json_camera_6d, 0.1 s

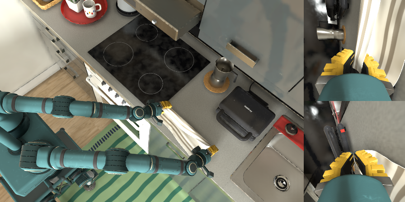R 302 243 1319, 73 -29 61, -35 61 71, 0. L 84 29 1417, 82 -18 54, -37 55 74, 0. Camera 2226, 3 -45 -89
{"right": {"position": [0.302, 0.243, 1.319], "rotation": [0.580, 0.737, -0.346, -0.353, 0.610, 0.709], "gripper": 0.000}, "left": {"position": [0.084, 0.029, 1.417], "rotation": [0.433, 0.813, -0.389, -0.374, 0.555, 0.743], "gripper": 0.000}}

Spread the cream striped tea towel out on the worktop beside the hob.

{"right": {"position": [0.290, 0.254, 1.312], "rotation": [0.605, 0.721, -0.337, -0.338, 0.616, 0.711], "gripper": 0.000}, "left": {"position": [0.080, 0.033, 1.415], "rotation": [0.468, 0.798, -0.380, -0.360, 0.565, 0.743], "gripper": 0.000}}
